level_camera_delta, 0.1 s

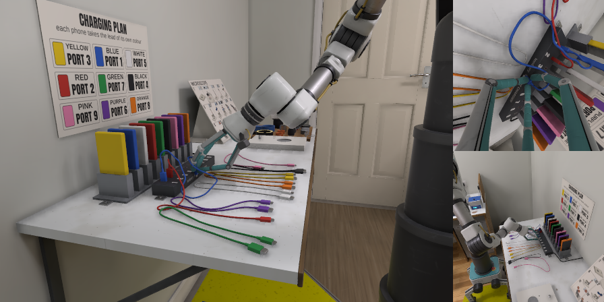R -84 248 781, -68 71 21, -67 -71 22, 9, tips 0 -6 198, 12 5 201, -13 5 201. Base. Camera 286, 0 25 97, 100 2 0

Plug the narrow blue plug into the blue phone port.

R496503502500500500512t500508499i513501502m488498501 B500500500
